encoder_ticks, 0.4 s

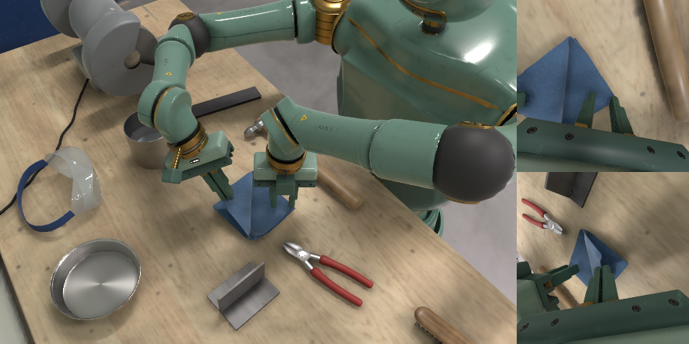R joints 98 34 -75 92 -104 108 -27, 508 -92 53, -23 40 -89, 72 -54 -43, 2. L joints 134 4 -115 104 138 -74 158, 421 -25 24, 0 0 -100, -78 63 0, 24. Torso joints 224. Camera 779 352 747, -39 -50 -78, -78 62 0
3160,2439,1191,3092,863,3272,1744,2,3571,2093,735,3230,3623,1200,3847,24,224

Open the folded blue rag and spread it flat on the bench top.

3160,2440,1191,3092,863,3272,1743,3,3565,2090,732,3230,3614,1207,3849,24,224
